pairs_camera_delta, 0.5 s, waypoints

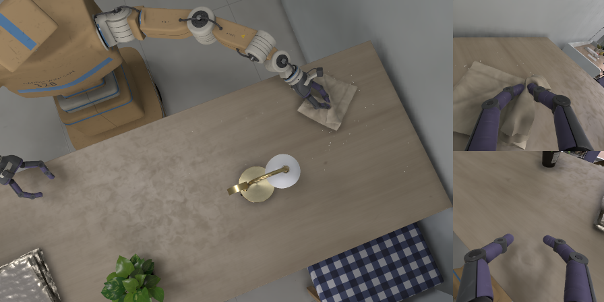R -592 110 1097, 62 47 63, -51 85 -14, 50, tips 0 -33 146, 0 33 146. L 335 -157 1138, 76 51 40, -25 80 -54, 3, tips 0 5 146, 0 -14 147. Camera 1937, 0 -17 -99

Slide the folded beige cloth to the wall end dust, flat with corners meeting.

R: position x=+0 y=+0 z=+0 grip=+1 thumb thumb_x=+0 thumb_y=+0 thumb_z=+0 index index_x=+0 index_y=+0 index_z=+0 | L: position x=+32 y=-57 z=+34 rotation rx=-11.6 ry=-4.3 rz=-3.2 grip=-3 thumb thumb_x=+0 thumb_y=-14 thumb_z=-8 index index_x=+0 index_y=+22 index_z=-10
